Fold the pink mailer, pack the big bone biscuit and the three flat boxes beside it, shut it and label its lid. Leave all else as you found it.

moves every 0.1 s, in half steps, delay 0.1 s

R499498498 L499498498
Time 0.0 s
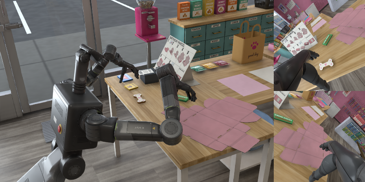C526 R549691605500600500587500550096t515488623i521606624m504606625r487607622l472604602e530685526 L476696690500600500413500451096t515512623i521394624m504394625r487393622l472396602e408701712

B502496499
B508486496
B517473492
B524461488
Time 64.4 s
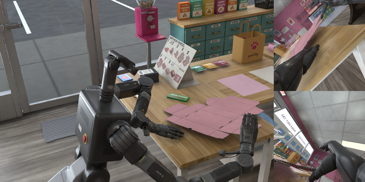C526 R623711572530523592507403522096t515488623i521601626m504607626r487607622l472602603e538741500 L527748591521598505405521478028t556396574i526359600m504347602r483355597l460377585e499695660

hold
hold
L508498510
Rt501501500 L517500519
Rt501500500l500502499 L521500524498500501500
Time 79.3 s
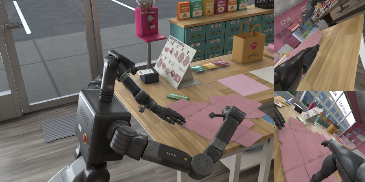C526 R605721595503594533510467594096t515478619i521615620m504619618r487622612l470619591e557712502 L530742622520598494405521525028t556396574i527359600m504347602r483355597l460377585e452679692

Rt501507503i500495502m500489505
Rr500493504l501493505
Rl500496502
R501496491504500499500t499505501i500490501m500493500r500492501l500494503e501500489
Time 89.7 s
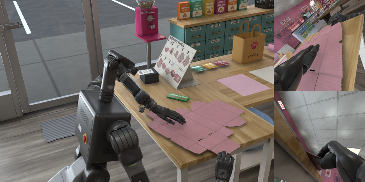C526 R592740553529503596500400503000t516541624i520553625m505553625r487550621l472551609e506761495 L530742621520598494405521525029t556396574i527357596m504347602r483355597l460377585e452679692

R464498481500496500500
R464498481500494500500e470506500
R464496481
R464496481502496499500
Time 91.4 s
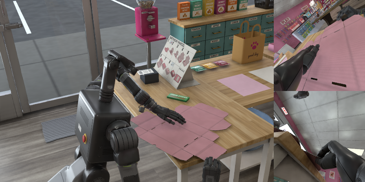C526 R576741544523503597500400503000t516540624i520554625m505553625r488550621l472551609e492763490 L530742621520598494405521525029t556396574i527357596m504347602r483355597l460377585e453679692

Rt499500499i500503499m500503499r500503500l500503500
Rt499499500i500503500m500503500r500504500l500504500
Rt499491499i500509500m500508500r499515501l499511500
Rt499486500i501514501m500513501r500518500l501514500
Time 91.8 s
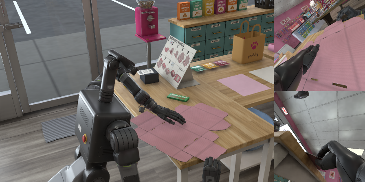C526 R576741544523503597500400503003t516538624i520556625m505556624r488553621l472554609e492763490 L530742621520598494405521525029t556396574i527357596m504347602r483355597l460377585e453679692

Rt499482500i501518500m499516500r500519500l501519500
Rt500481500i501518500m499518500r501517500l501519500
Rt500485500i501514500m499515500r500512500l500515500
Rr500509500l501508500
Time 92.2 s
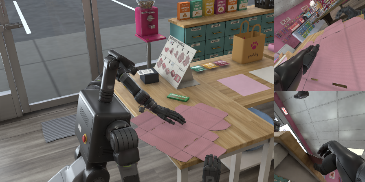C526 R575741544523503597500400503039t515520624i520575625m505573625r488574621l472574609e492763490 L530742621520598494405521525029t556396574i527357596m504347602r483355597l460377585e453679692

Rl500505500
R500498500l500504500
hold
Rl500501500
hold
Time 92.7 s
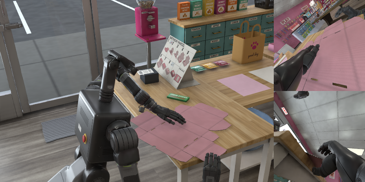C526 R576741544523503597500400503057t515510624i521583625m504582625r488583621l472586609e492763491 L530742621520598494405521525029t556396574i527357596m504347602r483355597l460377585e453679692

hold
R495498474
R491496448
R488494428
R489492425e491494480
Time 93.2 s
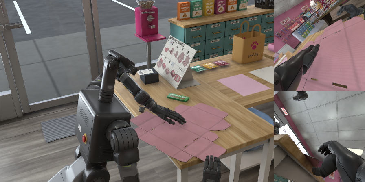C526 R574741535523503597500400503057t515510624i521583625m504582625r488583621l472586609e491762486 L530742621520598494405521525029t556396574i527357596m504347602r483355597l460377585e452679692

R491488444496500501500
R492484471491500503500
R494466489482500504500
R494450496477500506500
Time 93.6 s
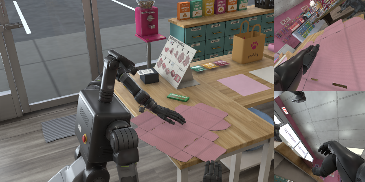C526 R573739527523508597502400508057t515510624i521583625m504582625r488583621l472586609e489760483 L531742621520598494405521525029t556396574i527357596m504347602r483355597l460377585e452679692

R494436500472500505500
R493430505470498506500
R496430506473498507500
R498432505473500507500t500503500i500497500m500497500r500497500l500498500
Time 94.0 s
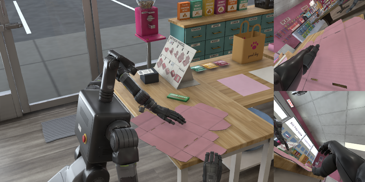C526 R572727527521528593506404528057t515510624i521583625m504582625r488583621l472586609e489755472 L530742621520598494405521525029t556396574i527357596m504347602r483355597l460377585e453679692

R498446505473500507500t500509500i500491500m500492500r500492500l500492500e518450437
R496456508472500505500t500512500i500488500m500488500r500488500l500489500
R496472514474500505500t500503500i500499500m500499500r500494500l500494500
R498482524474500505500t501513498i500494499m500497499r500495500l500494500
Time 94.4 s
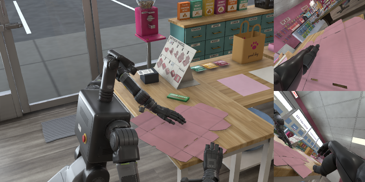C526 R572717529520547586510412546039t515519624i521573625m504573625r488574622l472577609e494745459 L531741621520598494405521525029t556396574i527357596m504347602r483355597l460377585e453679692

R500486542475498507500t500502500i500497500m500497500r500497500l500498500
R503486558475498507500t500503500l500497500e550438460
R508488571474500505500i500501500m500501500r500499500
R509490581474500505500t501513497i500494498m500498499
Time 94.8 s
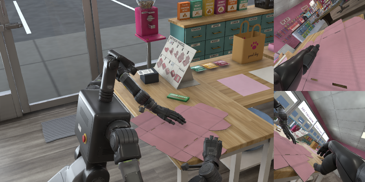C526 R573715538516563576513423562032t515524624i521571625m504571625r488570622l472573610e502734451 L531742621520598494405521525029t556396574i527357596m504347602r483355597l460377585e453679692

R507488582476498504500t500500501i500499500m500499500
R506488578478498503500t500504499i500497500
R507490576480500503500t499493501i500502501e579450521
R509492575480500503500e577500552
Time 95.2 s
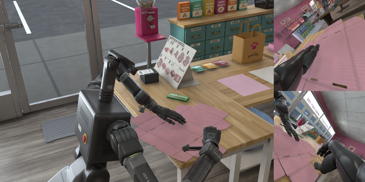C526 R574715554513576563515435575027t515528624i521568625m504570625r488571622l472573610e519717447 L531742621520598495405521525029t556396574i527357596m504347602r483355597l460377585e453679692

R512494578480500505500e579526576
R515494586479500505500
R516494590476500504500
R517492585474500505500
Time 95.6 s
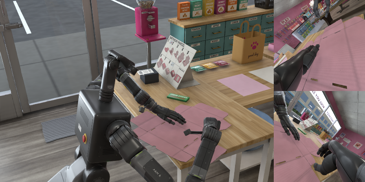C526 R577714570510586551517448584031t515524624i521569625m504570625r488571622l472573610e535718461 L531742621520598495405521525029t556396574i527357596m504347602r483355597l460377585e453679692

R517492581474500505500
R519494578474500505500
R520498576476500504500
R521502573476502504500
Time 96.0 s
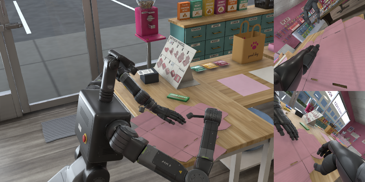C526 R581714586506594534518466592031t515524624i521569625m504570625r488571622l472573610e550716482 L531742621520598494405521525029t556396574i527357596m504347602r483355597l460377585e453679692

R525504572476502504500
R528506569476502504500
R530508568476502504500
R529510566478502503500
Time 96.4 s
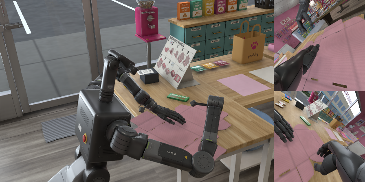C526 R587716600502599517520483596031t515524624i521569625m504570625r488571622l472573610e558710503 L531742622520598494405521525029t556396574i527357596m504347602r483355597l460377585e452679692

R527510560480502503500
R523508549482502502500
R519504536487500500500
R509500520494500500500
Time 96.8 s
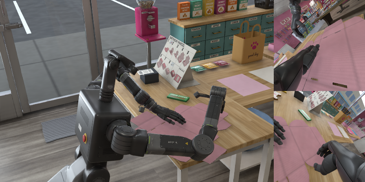C526 R592718612500600502522498598031t515524624i521569625m504570625r488571622l472573610e560703521 L530742622520598494405521525029t556396574i527357596m504347602r483355597l460377585e452679692

R502500506
hold
hold
hold
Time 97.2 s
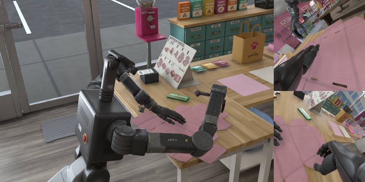C526 R593719614500600500521500598031t515524624i521569625m504570625r488571622l472573610e560701525 L530742622520598494405521525029t556396574i527357596m504347602r483355597l460377585e452679692

B498498502
B493493507
B484486515
B475477523
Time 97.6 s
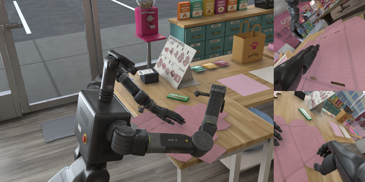C526 R592719614500600500520500598031t515524624i521569625m504570625r488571622l472573610e560701524 L529742621520598494405521523029t556396574i527357596m504347602r483355597l460377585e451679691

B467469531
B461463536
B456459541
B453456544
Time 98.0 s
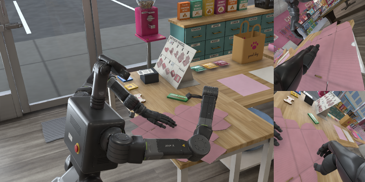C526 R578719608500600500511500599031t515524624i521569625m504570625r488571622l472573610e555701518 L515741610521598497403521514029t556396574i527357596m504347602r483355597l460377585e433679675

B453455545
B454454545
B457457542
B460462538
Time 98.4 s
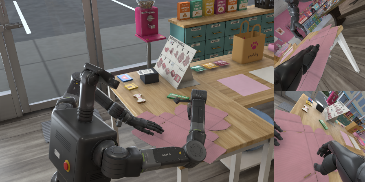C526 R560718600500600500497500600031t515524624i521569625m504570625r488571622l472573610e550701508 L497741593521598499402521501029t556396574i527357596m504347602r483355597l460377585e407679646

B465467533
B472474526
B480482518
B489491510
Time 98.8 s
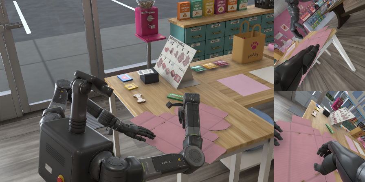C526 R549719593500600500488500599031t515524624i521569625m504570625r488571622l472573610e547701500 L487741580521598502403521492029t556396574i527357596m504347602r483355597l460377585e391679623

hold
hold
hold
hold
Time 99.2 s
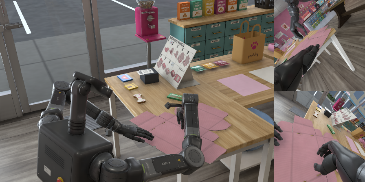C526 R548719593500600500487500599031t515524624i521569625m504570625r488571622l472573610e546701498 L486742579521598501403521491029t556396574i527357596m504347602r483355597l460377585e388679619

hold
hold
hold
hold
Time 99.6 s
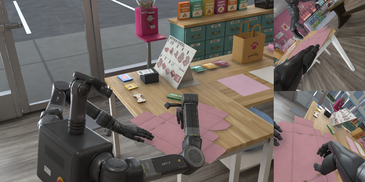C526 R547719593500600500487500599031t515524624i521569625m504570625r488571622l472573610e546701498 L486741579521598502403521491029t556396574i527357596m504347602r483355597l460377585e388679619

R498504501 L486502490
R497510503 L474508481501500497500
R496516506 L464518476501498496500
R496520508 L463522479500498494500
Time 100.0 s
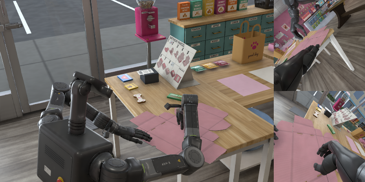C526 R547721593500600500487500599031t515524624i521569625m504570625r488571622l472573610e546701498 L482743577522598502403522491029t556396574i527357596m504347602r483355597l460377585e386680619

R494522508 L468526479500500494500
R494522508 L478530484501500496500
R497522510 L490538489502498493500
R499522509 L498544494502498493500
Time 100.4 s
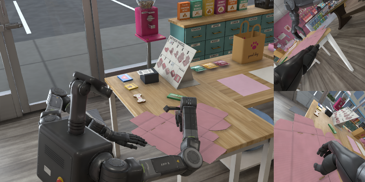C526 R546725596500600500487500599031t515524624i521569625m504570625r488571622l472573610e545704499 L477749573526597502404526490029t556396574i527357596m504347602r483355597l460377585e381688618

R497524510 L503546497501498491500e501538497
R496524512 L506542498501498491500
R498524511 L511530501502496493500
R497522510 L516516503501496496500
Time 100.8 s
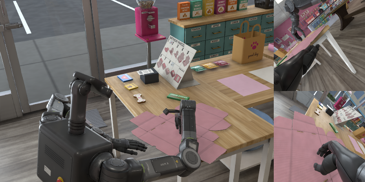C526 R546731598500600500487500599031t515524624i521569625m504570625r488571622l472573610e543706501 L478758573532595504406532489029t556396574i527357596m504347602r483355597l460377585e381696617

R497520510 L527506510501496496500
R496518508 L534502514
R498514507 L535498515499498498500
R499510504 L529498511500498500500
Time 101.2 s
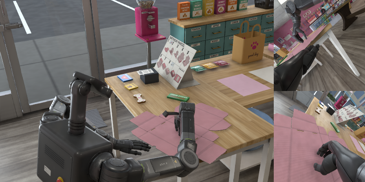C526 R545735601500600500487500599031t515524624i521569625m504570625r488571622l472573610e541707503 L484760576534594504407534487029t556396574i527357596m504347602r483355597l460377585e384699617

L517496507502498499500
Lr500501502
hold
Lr499500500
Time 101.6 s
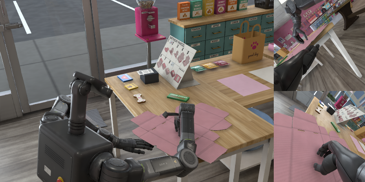C526 R545737601500600500487500599031t515524624i521569625m504570625r488571622l472573610e541708503 L487760577534594505407534486029t556396574i527357596m504347602r483356598l460377585e388699618

Lr500499499
hold
Lr500499499
R501498496
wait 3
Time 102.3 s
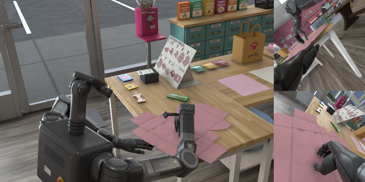C526 R545737601500600500487500599031t515524624i521569625m504570625r488571622l472573610e541708503 L487760577534594505407534486029t556396574i527357596m504347602r482355598l460377585e387699618

R499502498
R499510498
R499516498
R499518496
R499522498
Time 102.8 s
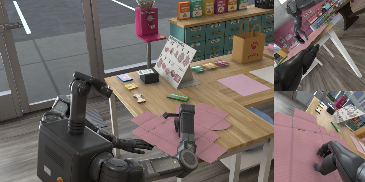C526 R545737601500600501487499599031t515523624i521569625m504570625r488571622l472573610e541709503 L487760577534594505407534486029t556396574i527357596m504347602r482355598l460377585e387699618

R499524498t501502500i500499500
Rt501507500i500497500m500498500
Rt501511498i500496499
hold
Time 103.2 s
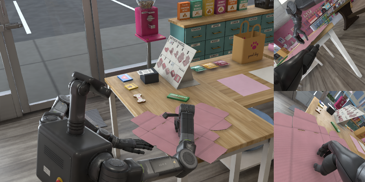C526 R545737601500600501487499599031t515523624i521569625m504570625r488571622l472573610e540709503 L486760577534594505407534486029t556396574i527357596m504347602r482355597l460377585e388699618

Rt501510498m500499499
R499524498t501508499i500499500m500499500
R499524498t501506500i500501501 L499496498
L496490495
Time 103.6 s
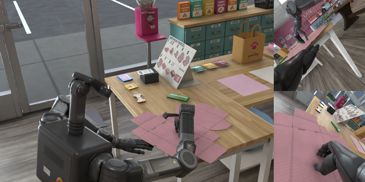C526 R545738601500600500487500599027t515525623i521565624m504568624r488571622l472573610e540708503 L487760577534594505407534486029t556396574i527357596m504347602r482355597l460377585e388699618

L492484494500498500500
R499526498t501504499i500502500m500501500 L494478494
Rt500503500i500503500 L498476494e501484504
R499524498 L501476496500498500500
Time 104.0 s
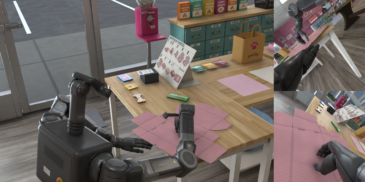C526 R545738601500600500487500599027t515524623i521565624m504568625r488571622l472573610e540708503 L485757576534594505407534485029t556396574i527357596m504347602r482356598l460377585e387699618

Ri500503501 L501474496
Rt501505500i500501501 L502472499500496500500r500498498
L504470501501496502500r500498497
L506470500r499497497
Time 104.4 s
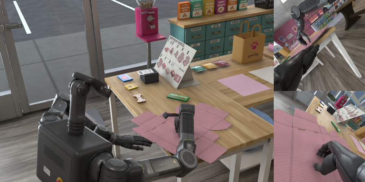C526 R545737601500600500487500599028t515524624i521566625m504568625r488571622l472573610e540708504 L485752575533594506407534483029t556396574i527357596m504347602r483356599l460378586e388696618

Rt501504500i500502500 L507470502500498500500l500499499
Rt500503500 L510472503500498500500r499497496l501499498
Rt500502500i500503500 L510476503500496500500r499500499e511480502
L507482502m500501501r499497495l501498497
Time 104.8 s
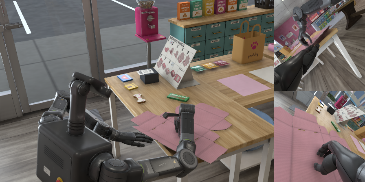C526 R545737601500600500487500599028t515524624i521567624m504569625r488571622l472573610e540708503 L487747576532595505407532481029t556396574i527357596m504347602r483357600l460379587e389692619

L505488502m500500501r499496494
Rt501504500i500500501 Lr500496495l500496496
Rt501506499 L502494499m499498499r499496495
Ri500499500 Lr499496494
